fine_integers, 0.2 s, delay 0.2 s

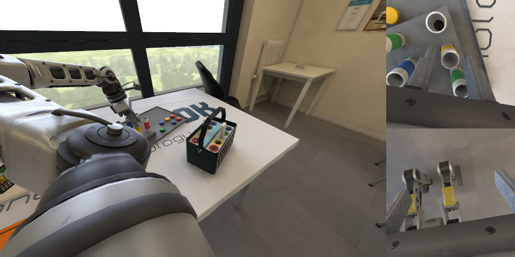R 351 -198 1047, 0 0 -100, 0 -100 0, 110. L 128 630 873, 27 -5 -96, -18 -98 0, 38. Base. Head 58 36. Camera 86 74 1192, 43 69 -59, 85 -53 0
35093,-19817,104707,-31415,0,0,11000,12756,62991,87263,30727,-2749,4337,3765,0,0,0,10116,6266

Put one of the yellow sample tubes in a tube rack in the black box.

35093,-19825,104704,-31416,2,0,11000,12794,62955,86237,30729,-2741,4347,3766,-1,-1,0,10103,6270
